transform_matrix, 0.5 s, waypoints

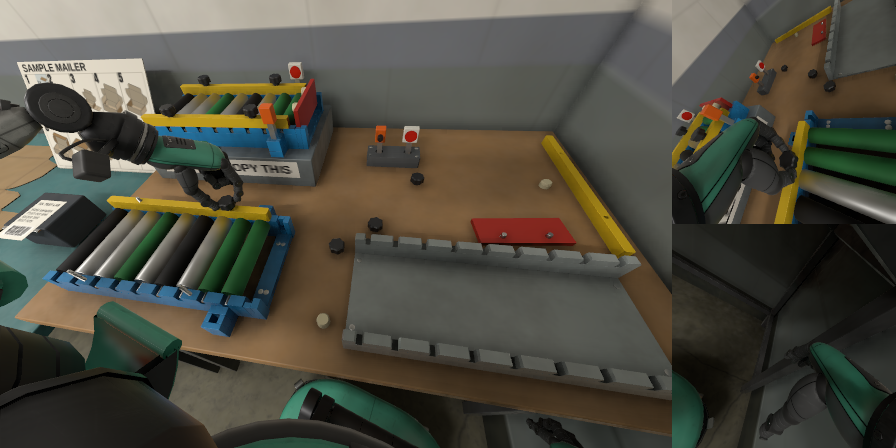R 224 -289 603, 0 0 -100, 100 0 0, 96, tips 15 -12 123, 21 106 124, 4 106 125, -13 107 122, -28 104 102. L 348 372 943, 0 0 -100, -81 59 0, 12, tips 15 -29 124, 17 -68 125, 7 -44 70, -10 -41 63, -21 -40 57. Base. Head 24 42. Camera 149 34 1248, 56 30 -77, 40 -91 -7
right matrix: 0.000 1.000 -0.001 0.224 1.000 0.000 0.000 -0.289 0.000 -0.001 -1.000 0.603; gripper: 0.096; thumb: 0.015 -0.012 0.123; index: 0.021 0.106 0.124; middle: 0.004 0.106 0.125; ring: -0.013 0.107 0.122; little: -0.028 0.104 0.102
left matrix: -0.586 -0.810 -0.001 0.348 -0.810 0.586 0.001 0.372 0.000 0.002 -1.000 0.943; gripper: 0.012; thumb: 0.015 -0.029 0.124; index: 0.017 -0.068 0.125; middle: 0.007 -0.044 0.070; ring: -0.010 -0.041 0.063; little: -0.021 -0.040 0.057
base: 0.000 0.000 0.000
head: 0.419 0.732

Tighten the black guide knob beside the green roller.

right matrix: 0.000 1.000 0.000 0.225 1.000 0.000 0.000 -0.289 0.000 0.000 -1.000 0.603
left matrix: -0.587 -0.809 -0.001 0.347 -0.809 0.587 0.001 0.372 0.000 0.002 -1.000 0.943; gripper: 0.000; thumb: 0.005 -0.045 0.123; index: 0.025 -0.052 0.122; middle: 0.007 -0.044 0.069; ring: -0.010 -0.041 0.062; little: -0.021 -0.040 0.056
head: 0.417 0.731
